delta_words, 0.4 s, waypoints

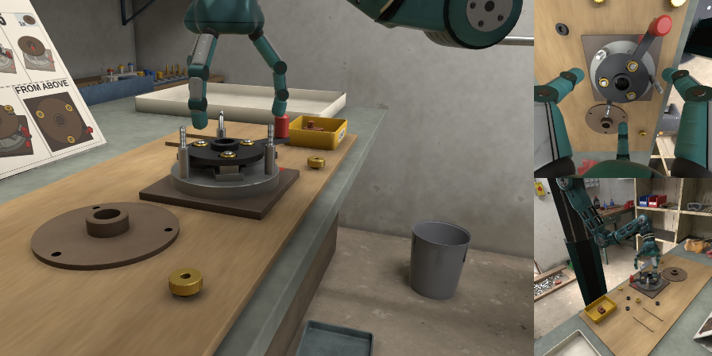R -53 110 588, 0 100 0, 64 0 -77, 124, tips 0 -70 153, 61 35 153, -61 35 153. Base. Camera 237, 1 34 94, 100 -2 0

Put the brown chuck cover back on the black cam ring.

R left 10 up 12 near 13 ccw 2 close 21t500512500i491495500m510494500 B500500500
